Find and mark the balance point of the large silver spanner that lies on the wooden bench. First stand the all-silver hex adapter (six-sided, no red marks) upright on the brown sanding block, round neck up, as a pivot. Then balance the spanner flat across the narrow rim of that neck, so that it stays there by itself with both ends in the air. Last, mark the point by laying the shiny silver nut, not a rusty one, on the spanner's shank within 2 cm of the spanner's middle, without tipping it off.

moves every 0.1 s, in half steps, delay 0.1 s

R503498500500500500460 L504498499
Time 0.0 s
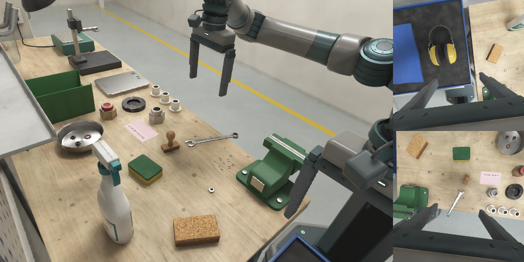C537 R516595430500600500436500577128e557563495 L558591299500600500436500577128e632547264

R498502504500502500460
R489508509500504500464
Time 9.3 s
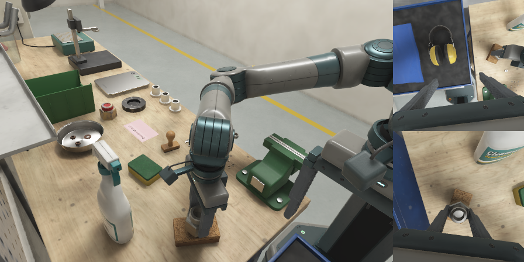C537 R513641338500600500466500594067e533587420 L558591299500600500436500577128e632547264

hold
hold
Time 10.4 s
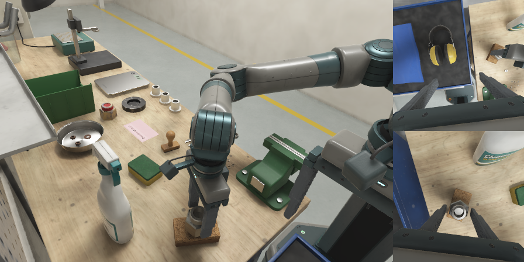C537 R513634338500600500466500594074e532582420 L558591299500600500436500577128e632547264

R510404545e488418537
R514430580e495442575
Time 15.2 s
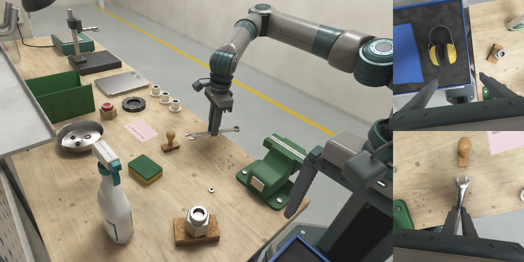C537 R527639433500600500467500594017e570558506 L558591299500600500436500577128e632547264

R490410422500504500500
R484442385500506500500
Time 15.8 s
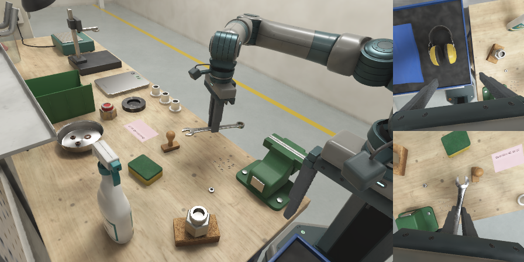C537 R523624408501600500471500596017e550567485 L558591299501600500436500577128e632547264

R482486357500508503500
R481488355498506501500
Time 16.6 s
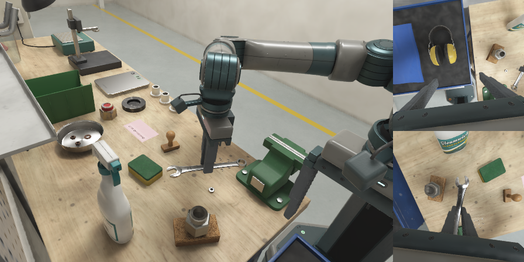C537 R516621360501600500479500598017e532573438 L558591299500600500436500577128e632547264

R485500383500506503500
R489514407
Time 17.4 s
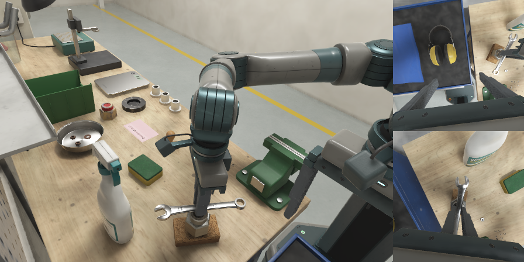C537 R512627338500600500482500598017e531575420 L558591300500600500436500577128e632547264

hold
hold
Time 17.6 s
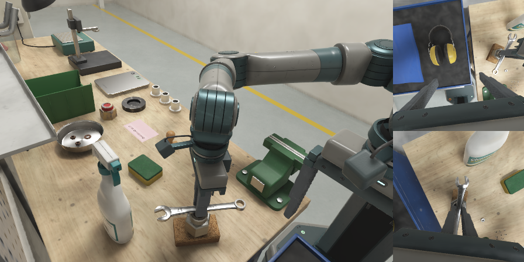C537 R512627338500600500482500598017e531575420 L558591299500600500436500577128e632547264

hold
R503500500
R506504501
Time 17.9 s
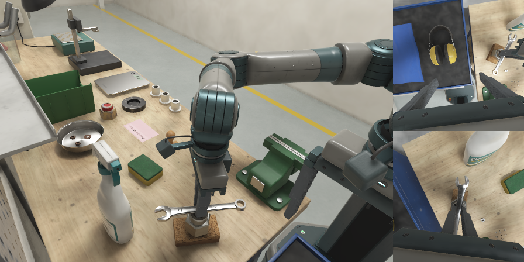C537 R512627338500600500482500598017e531575420 L558591299500600500436500577128e632547264

R506508501
R506510501
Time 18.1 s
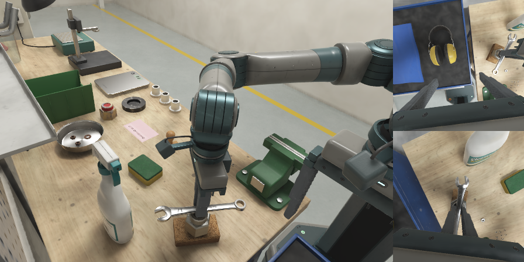C537 R512628338500600500483500598017e531575420 L558591299500600500436500577128e632547264

R503510500
R503508500
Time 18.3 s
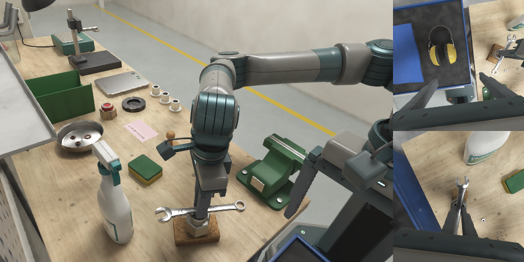C537 R513629338500600500483500598017e531576420 L558591299500600500436500577128e632547264

R503504500
R504502499500500500523
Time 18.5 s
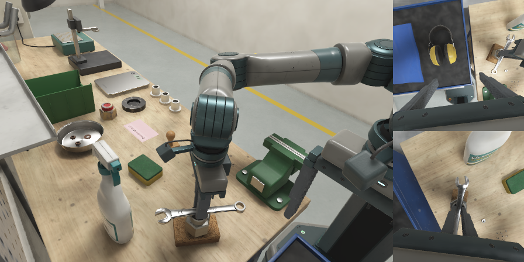C537 R513630338500600500482500598017e531576420 L558591299500600500436500577128e632547264

hold
hold
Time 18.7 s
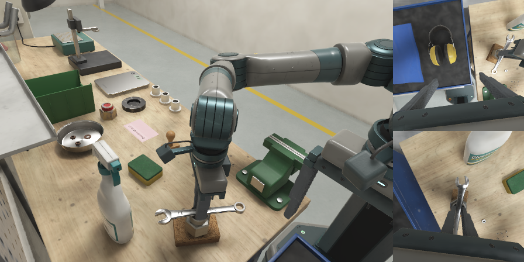C537 R513630338500600500482500598040e531576420 L558591299500600500436500577128e632547264

R503498500
hold
hold
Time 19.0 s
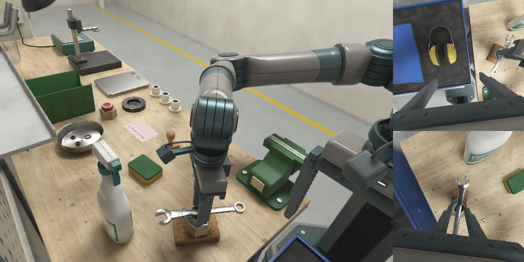C537 R513630338500600500482500598040e531576420 L558591299500600500436500577128e632547264

R503486500
R504472502
R507452512500502500500
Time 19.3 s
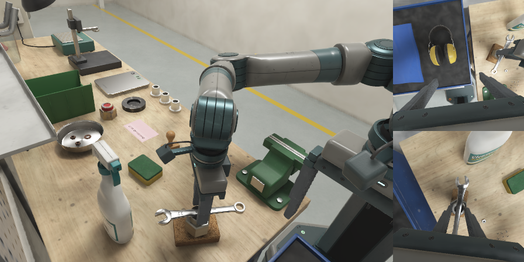C537 R513629338500600500482500598040e531576420 L558591299500600500436500577128e632547264

R513442530500504500500e496462524
R523464563501506502500e498466562
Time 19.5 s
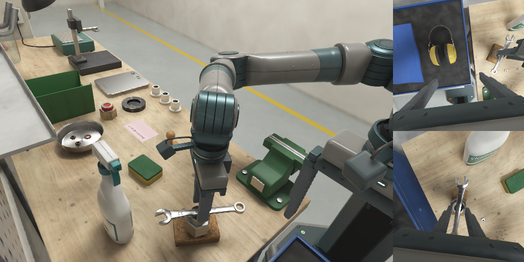C537 R513626339500600500483500599040e531573422 L558591299500600500436500577128e632547264

R534498593500508500500e502480594
R541530612500508500500e510506614
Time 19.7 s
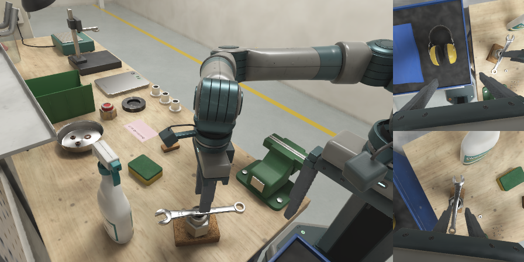C537 R515623344500600500485500599040e531571429 L558591299500600500436500577128e632547264

R544548615500508500500
R541562608500508500500
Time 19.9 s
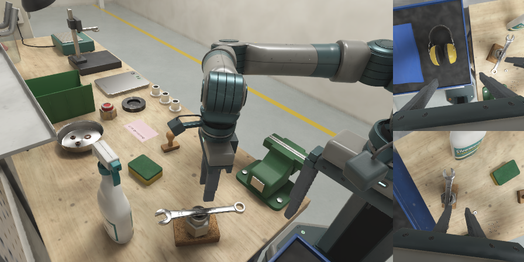C537 R518625354499600500487500599040e532572440 L558591300500600500436500577128e632547264

R537570593502508499500
R528570572500508497500
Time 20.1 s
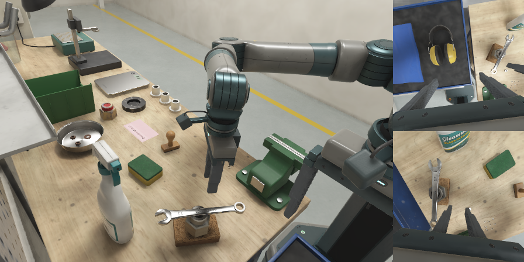C537 R521631363499600500489500599040e534574449 L558591300500600500436500577128e632547264

R521566550
R513554530502504499500
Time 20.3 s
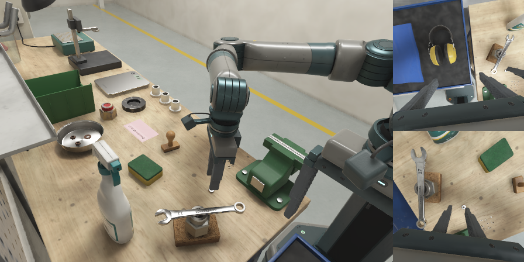C537 R523637369500600500492500600040e535576454 L558591299500600500436500577128e632547264

R509540515
R506522505500502500500
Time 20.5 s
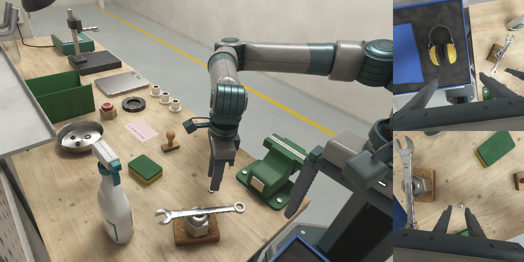C537 R524642371500600500493500600040e536578455 L558591299500600500436500577128e632547264

hold
hold
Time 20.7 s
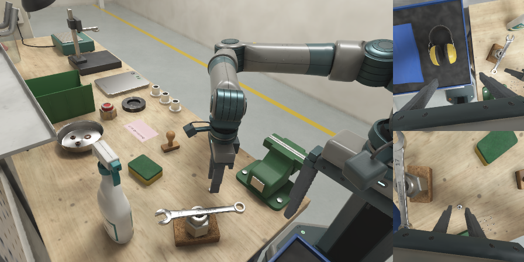C537 R524644372500600500493500600040e536578456 L558591299500600500436500577128e632547264

R503498500
hold
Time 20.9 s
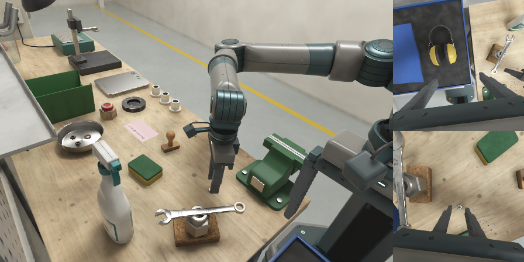C537 R524644372500600500493500600040e536578456 L558591300500600500436500577128e632547264

hold
R502508503
R501518504500502500500
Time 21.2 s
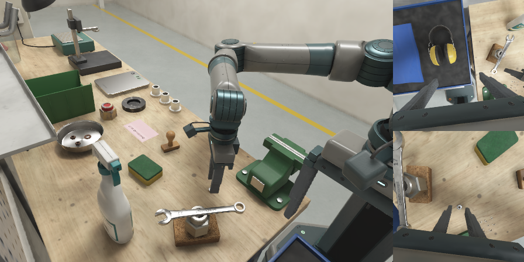C537 R524644372500600500493500600040e536578456 L558591299500600500436500577128e632547264

R502528506
R502532503
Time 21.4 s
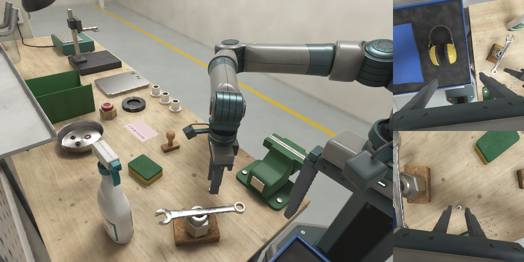C537 R524647372500600500494500600040e537579456 L558591299500600500436500577128e632547264

R501528502
R503520500
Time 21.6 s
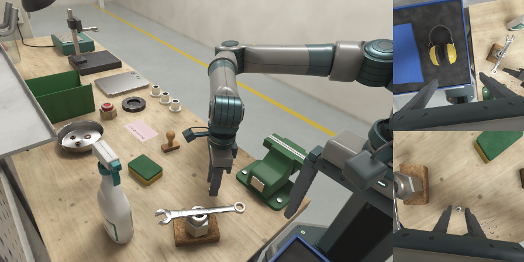C537 R524649373500600500494500600040e537581457 L558591299500600500436500577128e632547264

R503510500
hold
